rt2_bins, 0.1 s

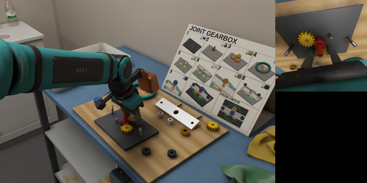R 557 39 41, 30 -5 -95, 18 98 0, 48. Camera -35 -408 591, 70 50 -51, 58 -81 -1

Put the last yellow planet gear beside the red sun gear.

0 128 127 135 128 128 128 143
